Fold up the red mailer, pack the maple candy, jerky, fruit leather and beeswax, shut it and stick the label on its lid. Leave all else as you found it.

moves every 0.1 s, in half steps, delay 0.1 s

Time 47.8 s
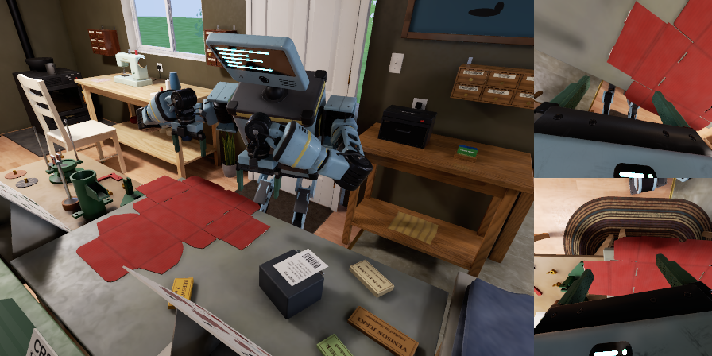C529 R425627528500600500594500465110e373607572 L496628457500600500406500535110e565605455

hold
L500502500
R500502500e500496504 Le502498501
Re500492509 Le503494503
Re501488512 Le505490504
Re501484513 L500502500e505488504
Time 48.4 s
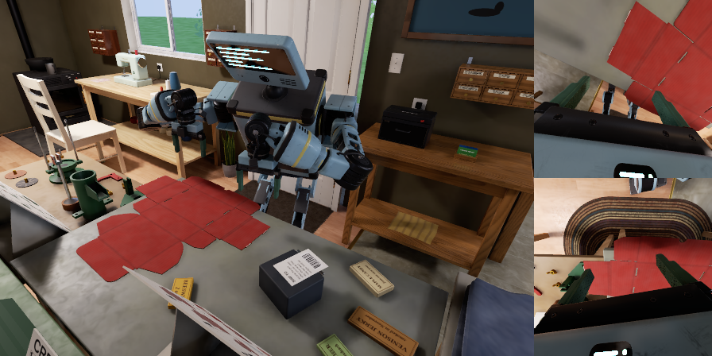C529 R426627528500600500594500465110e373606573 L496628457500600500406500535110e566604455

R500502500e502482516 Le506488505
Re501478518 L500502500e508484506
Re503476519 Le508482506
Re503474519 Le507482508
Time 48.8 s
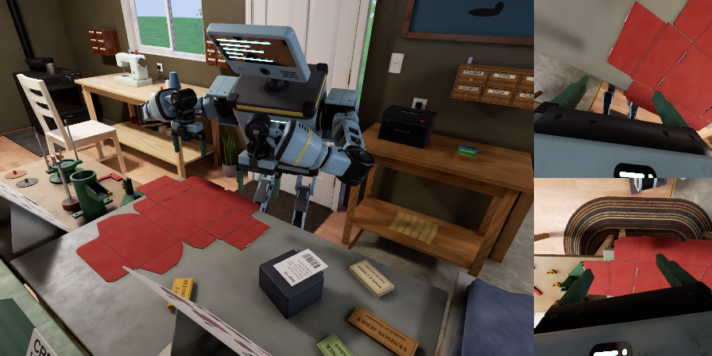C529 R425627528500600500593500465110e373602576 L495628457500600499406500535110e567601456

Re503472519 Le507478508
Re503472517 Le507480508
Re503474517 Le507480510
Re503470517 Le507476510
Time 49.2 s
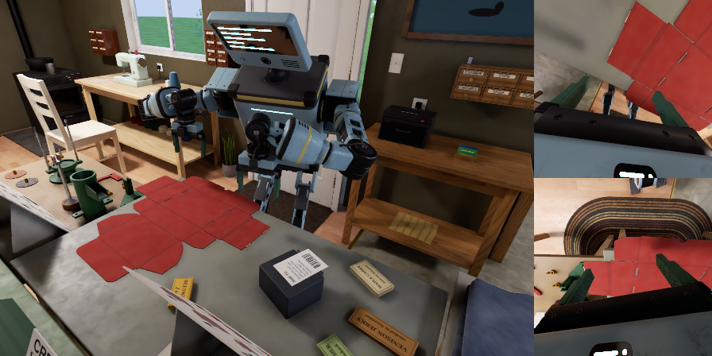C529 R425627528500600500594501465110e374596580 L496628457500600500406500535110e569597458

Re503470517 Le507476510
Re504472515 Le506476511
Re505470513 L500498500e506474511
R500498500e504474511 Le504478511
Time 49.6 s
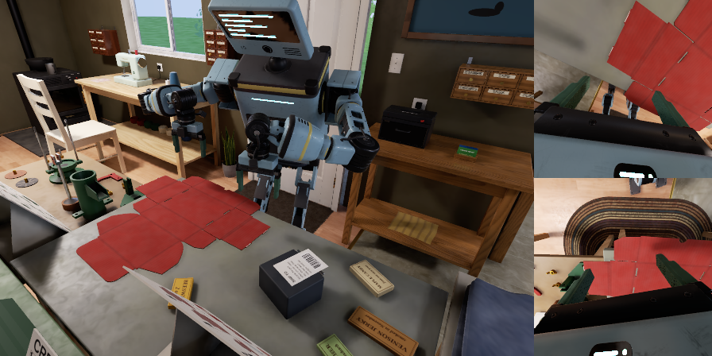C529 R425627528500600500594500465110e375590583 L495628457500600500406500535110e570591460

Re503482508 L500500500e503484508
L500498500
R500498500
hold
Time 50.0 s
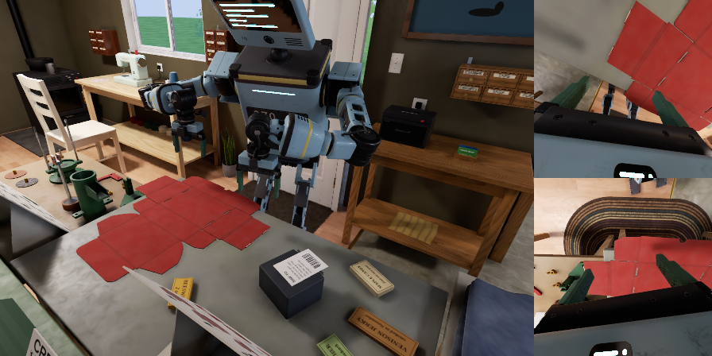C529 R425627528500600500594500465110e375585585 L495628457500600500406500535110e571588461

hold
hold
hold
R501500498 L503500499
R502500495500498500500 L505500498500498500500 B500500497
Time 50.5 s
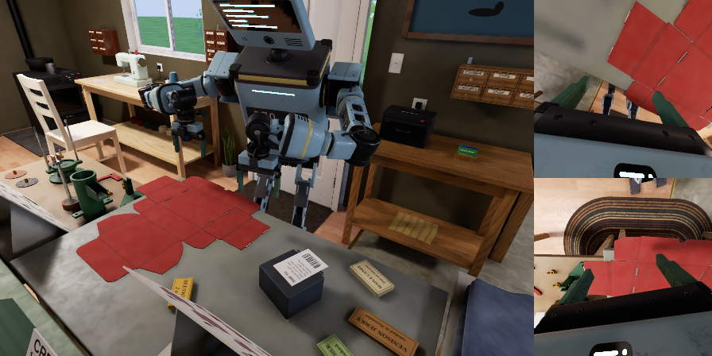C529 R426627528500600500594500465110e375585585 L495628457500600500406500535110e571588461

R504498491 L510500498 B500500494
R508498488500496500500 L514498498500496500500 B500500491
R509500484500496500500 L521498496500496500500 B500500489
R510500483500494500500 L524500495500494500500 B500500486
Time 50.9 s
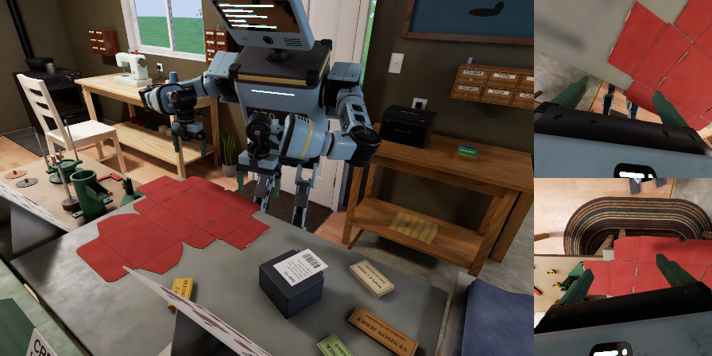C529 R426627528500600500594500465110e376587585 L496628457500600500406500535110e571588461

R512500479500492500500 L529500493500492500500 B500500484
R513500475500492500500 L531500494500492500500 B500500482
R514500473500492500500 L534500493500492500500 B500500480
R515498472500492500500 L536500494500492500500 B500500479
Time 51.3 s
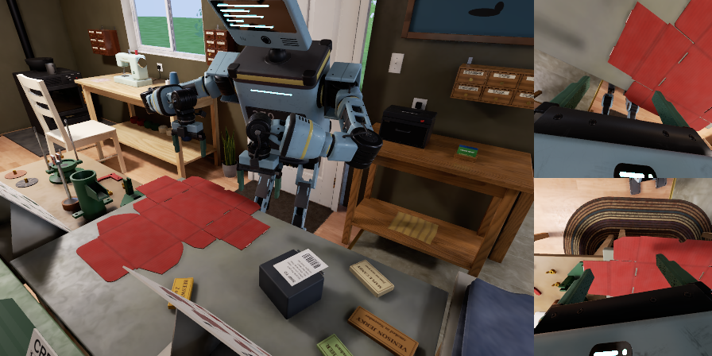C529 R426627528500600501594500465110e377590585 L496628457500600499406500534110e571588458

R518498471500492500500 L538500493500492500500 B500500478
R518500471500492500500 L539500491500492500500e539492502 B500500478
R516500470500490500500 L539498491500492500500 B500500478
R516500470500490500500 L538498493500490500500 B500500478
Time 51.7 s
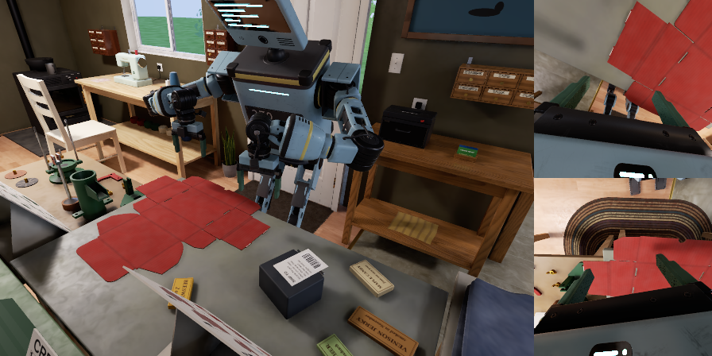C529 R426627528500600501594500465110e379592586 L496628457500600499406500535110e571588455

R517502472500492500500 L537502495501490498500 B500500478
R514498473497492501500 L534500493501492498500 B500500480
R513500475497492501500 L531500494500494500500 B500500481
R514500478500494500500 L528500495500494500500 B500500483
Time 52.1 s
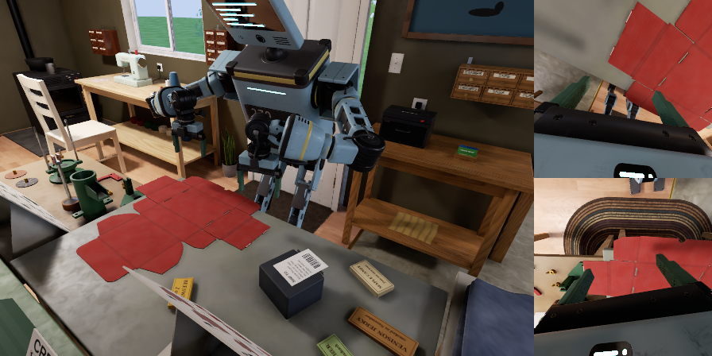C529 R426627528500600500594500465110e382594587 L496628457500600500406500534110e571588452

R511500481500494500500 L526500496500494500500 B500500485
R507500484500494500500 L522500495500494500500 B500500488
R508500488 L517500497500496500500 B500500490
R506498492500498500500 L512500497 B500500493
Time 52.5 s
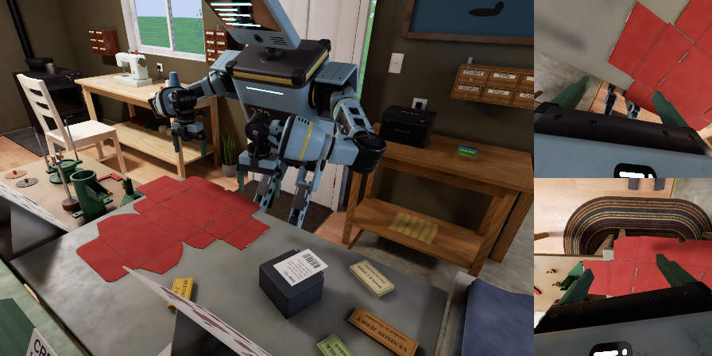C529 R426627528500600500594500465110e384595588 L496628457500600499406500535110e571588450

R502500495 L505498498500498500500 B500500496
hold
L500500500
hold
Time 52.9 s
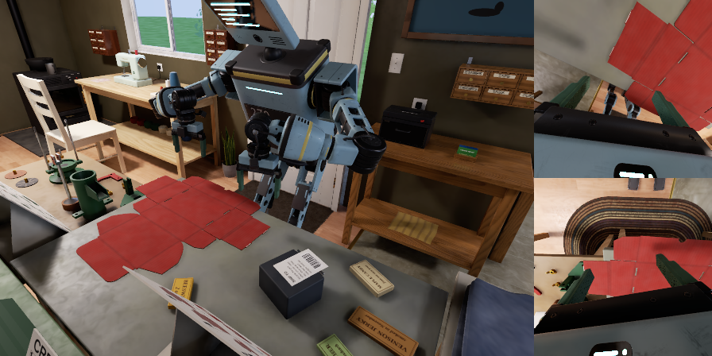C529 R426627528500600500594500465110e384595588 L496628457500600499406500534110e571588449

hold
R504504491497502501473 L495504496505494502460
R510508483495504502500e501494487 L490508489512486503460
R513512475494504504500e499484482 L486512483515480505460
R514512469491506505500e498482479 L482514481519476506460
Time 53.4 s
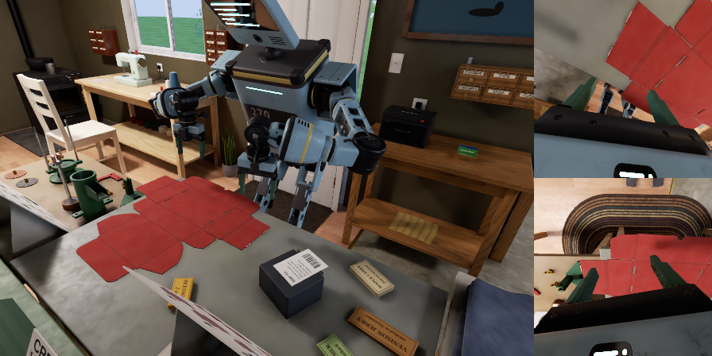C529 R427628525498600498593501463085e384595587 L494629455498600505404497528082e571588450

R516514470489508504500e499486478 L480516480521474507460
R516514470489508504500 L479514479521474507460
R518514469491506505500 L479514479521474507460
R518516469491506505500 L477512479521474507469
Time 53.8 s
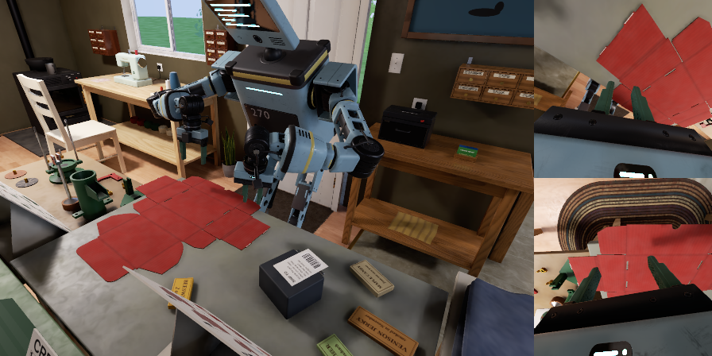C529 R430632518494599491591501458083e385593582 L490632451491598520401489507024e570592450

R517516468490506507500 L479514479521474507500
R516514470489506506500 L477512479521474507500
R517512468489508504500 L477514479521474507500
R517514468491508505500 L478516477521474507500
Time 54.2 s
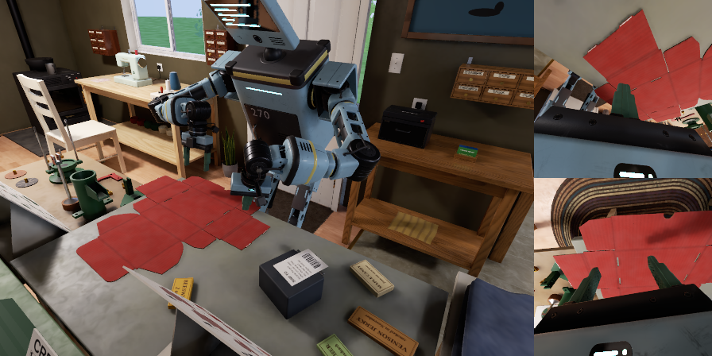C529 R434635511490598484588502453083e388596576 L485635446481592533402485485000e568595451

R517514468491506505500 L479516478521474507500
R515514467489506504500 L479514479521474507500
R515514467489508504500 L478512477521474507500
R516516470491506505500e517506477 L478512475521474507500
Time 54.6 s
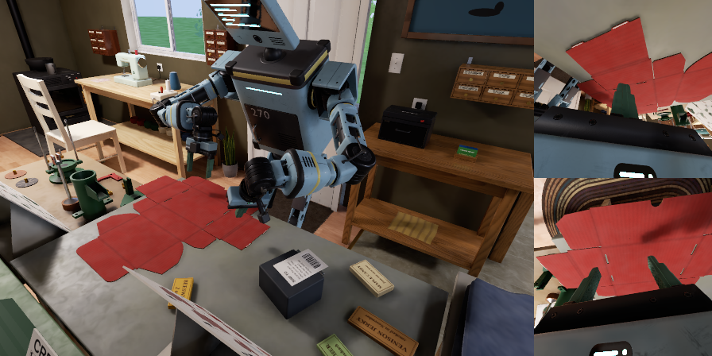C529 R438638504485596478586501448083e391599570 L480638441468585542408484463000e566598452

R518516471490506507500 L478512475519474506500
R515516472490506507500 L478512475519474506500
R515520476492506503500 L476514476521472507500
R512522477493504501500 L474510475521474507500
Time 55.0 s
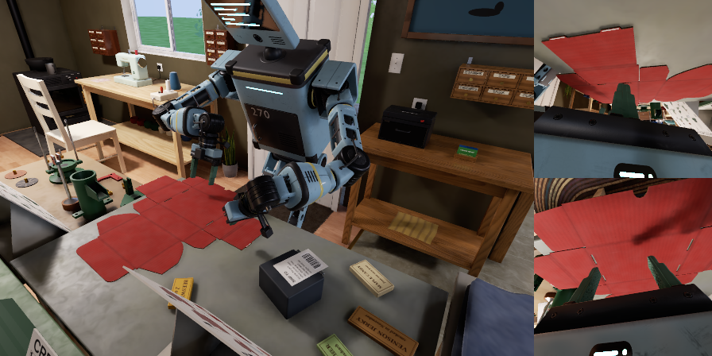C529 R441642498480594473583502444083e395601565 L475641435455576548419487443000e563601454

R511526481495502502500 L477510474521474507500
R509528484497502503500 L476512476521474507500
R509530489 L477512474521474507500
R507532490 L478510475519474506500
